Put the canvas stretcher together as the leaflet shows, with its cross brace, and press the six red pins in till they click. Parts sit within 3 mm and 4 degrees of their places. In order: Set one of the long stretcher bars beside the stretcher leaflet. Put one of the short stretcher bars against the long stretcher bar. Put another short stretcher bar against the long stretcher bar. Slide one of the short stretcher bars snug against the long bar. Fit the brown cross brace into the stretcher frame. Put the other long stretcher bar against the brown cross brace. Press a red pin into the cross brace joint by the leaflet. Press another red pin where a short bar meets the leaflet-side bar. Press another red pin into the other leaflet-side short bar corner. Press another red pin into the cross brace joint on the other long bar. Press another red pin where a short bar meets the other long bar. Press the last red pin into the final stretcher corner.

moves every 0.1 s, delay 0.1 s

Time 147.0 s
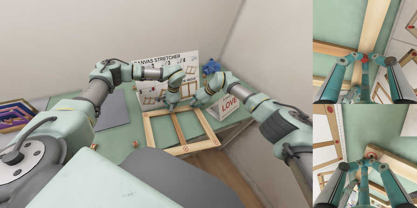C548 R556633368466592519498519402000t500494646i504503646m494502647e590569289 L522631360500600499417501556015t500518648i514494648m487494647e452564349 E527548

hold
L500500499
hold
L501499499
L501499498
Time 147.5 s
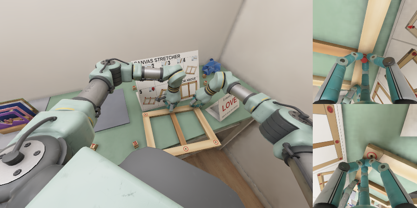C548 R556633368466592519498519402000t500494646i504503646m494502647e590569289 L522631360500600499417501556013t500514648i514494648m487494647e453564349 E527548

hold
hold
L500500499
L500501499
L500502499
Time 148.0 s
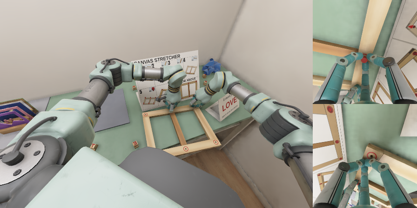C548 R556633368466592519498519402000t500494646i504503646m494502647e590569289 L522631360500600499417501556013t500514648i514494648m487494647e453564349 E527548

L500503499
hold
hold
hold
L501500500t500494498i497500499m503500499
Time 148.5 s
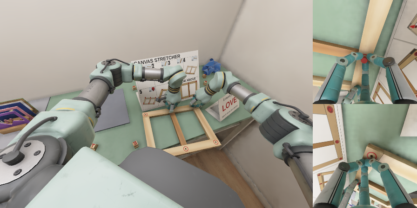C548 R556633368466592519498519402000t500494646i504503646m494502647e590569289 L522632360500600499417501556013t500514648i514494648m487494647e453564349 E527548

L502499500500499501500t500498500i499500500m501500500
L503498500t500502500i501500500m499500500
L503497500t500504500i502499500m498499500
Lt500505500i503498500m497498500
Lt500504500m497498500
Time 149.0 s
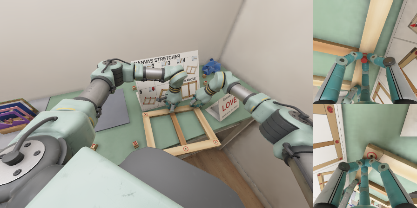C548 R556633368466592519498519402000t500494646i504503646m494502647e590569289 L523632360499600499417500556016t500515648i515494648m485493647e454564349 E527548

Lt500503500i502498500m499499500
Lt500501500i500499499m501500500
Lt500499499i498499498
Lm502500499
hold
Li499500500
L499499499t500495500i496502500m504502500
L498499499500501499500
L497499499t500495500i496502500m504502500
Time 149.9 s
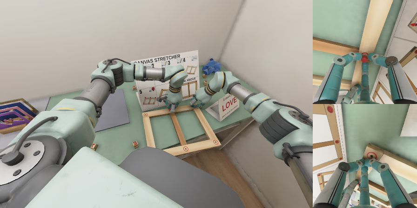C548 R556633368466592519498519402000t500494646i504503646m494502647e590569289 L523631360500600499417500556016t500516647i515492647m486492646e454564349 E527548

L498499499t500499499i498501499m502501499
Lt500489494i486508491m514508491
Lt500480488i474515481m526514481
Lt500474483i468519473m532518473
Li469518474m531517474
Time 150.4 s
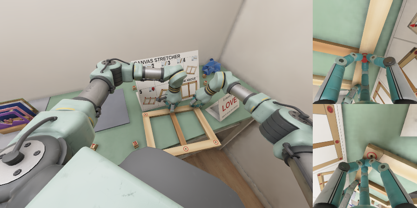C548 R556633368466592519498519402000t500494646i504503646m494502647e590569288 L523631360500600499417501556010t500512646i512493646m488494646e453564349 E527548

Lm531517475
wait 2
L499500499
L499502499
L499504499
L499506500
L499508500
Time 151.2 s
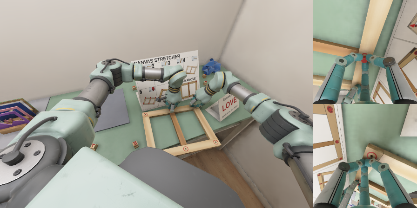C548 R556633368466592519498519402000t500494646i504503646m494502647e590569289 L523632360501600499417501556009t500511645i512493646m489494645e453564349 E527548

L499509500
L499508500
L499508500
hold
Lt500477485m531516475
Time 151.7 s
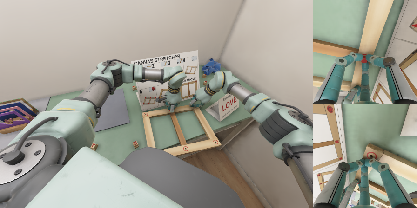C548 R556633368466592519498519402000t500494646i504503646m494502647e590570289 L523633360501600499417501556008t500511645i511493645m489494645e453565349 E527548

hold
L499504499
L499502499
L499500499
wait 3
L499501499
L498504500
L498506500
L499507500
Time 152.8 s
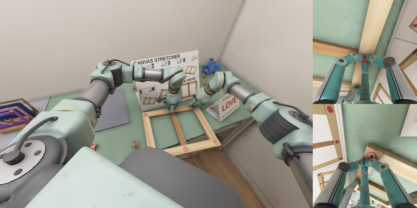C548 R556633368466592519498519402000t500494646i504503646m494502647e590569289 L523633360501600499417501556008t500511645i511493645m489494645e453565349 E527548

L499509500
L499511500i470519475m531515475
hold
L499512499t500476484i470518475m530517475
hold
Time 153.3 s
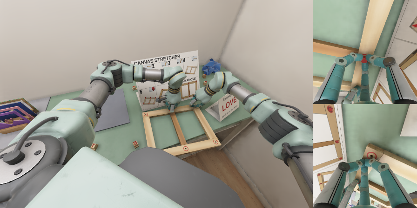C548 R557633368466592519498519402000t500494646i504503646m494502647e590570289 L523633360501600499417501556008t500511645i512493645m489494645e454565349 E527548

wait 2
L499505499t500484491i479513486m521512486
L498498499t500496498i494503497m506503497
L498494499t500501500i501500500m499500500
L499490499t500502500i502499500m498499500
Ri465479464 L499487500t500503500i503499500m498499500
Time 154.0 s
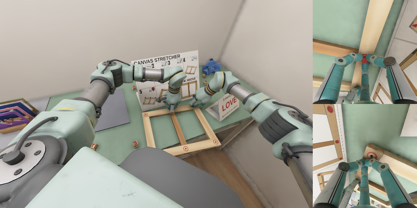C548 R556633368466592519498519402000t500494646i504503646m494502647e590569289 L523633360500600499417501556011t500512645i513492646m488494646e453565349 E527548

L500484500t500504499i503498499m498499499
L502485499t500503500
L503488497t500504500i502499500m497498500
Lt500503501i502499501m497498501
Lt500503501m498498501
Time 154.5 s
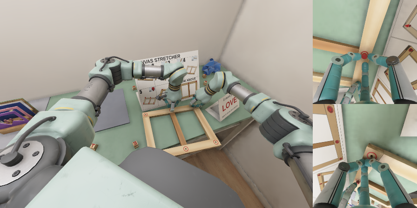C548 R556633368466592519498519402000t500494646i504503646m494502647e590569289 L523628360500600499417501556019t500517645i516490645m485492645e453562349 E527548

Lt500502501m498498501
L500499499t500502501i501500501
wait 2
L501499499t500495500i496502500m504502500
L503500498
L504501497t500495500i496503500
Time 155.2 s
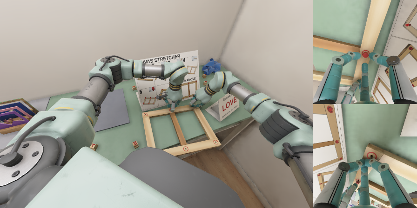C548 R556633368466592519498519402000t500494646i504503646m494502647e590569288 L523627359500600499417501556022t500519647i517490647m483490646e453561349 E527548

L504503498t500495500i496503500m504502500
L502504498t500495500i496503500m504502500
L501506499t500495500i495502500m504502500
L500506499t500495500i495502500m504503500
L500507500t500495500i495502500m504503500
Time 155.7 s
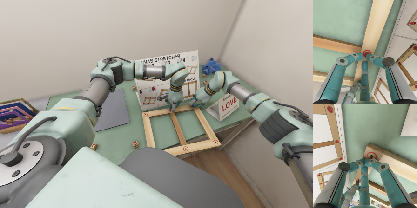C548 R556633368466592519498519402000t500494646i504503646m494502647e590569289 L524629359500600499417501556008t500511647i511494647m489493647e455562349 E527548

L500507500t500495500i495503500m504503500
L500509499t500495500i495503500m505502500
L500511498m505503500
L500512499t500496498i493505495m507504496
L500512499t500485491i479513485m520512486
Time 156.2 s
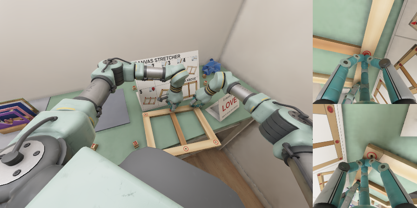C548 R557633368466592519498519402000t500494646i504503646m494502647e590570289 L525630359500600500417500556000t500506647i507495648m492495648e455563349 E527548

L501512498t500475483i468520471m531519472
L501512498t500470478i463523462m536521463
L501511498
Lm535522464
Li464523463
